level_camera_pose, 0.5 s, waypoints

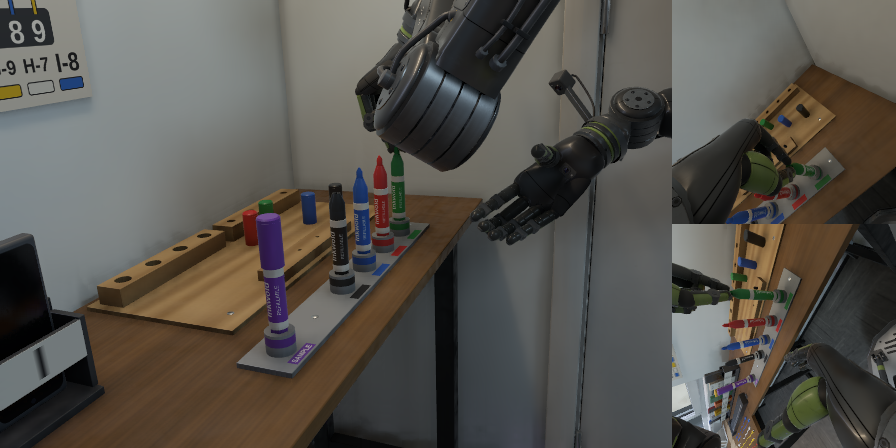R 199 203 744, -67 -8 -74, -49 79 37, 96, tips 15 -12 123, 21 106 124, 4 106 125, -13 107 122, -28 104 102. L 75 165 873, 7 100 -6, 84 -9 -53, 0, tips 15 -37 124, 16 -55 126, 6 -44 68, -10 -42 60, -21 -41 55. Camera 1045, -2 30 95, 100 6 0
R550551436433492426451579537096t500500500i500500500m500500500r500500500l500500500 L519541468507600494584491447000t500500500i500500500m500500500r500500500l500500500

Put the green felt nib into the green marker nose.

L519541468506600494584492447000t501493498i501505499m500500499
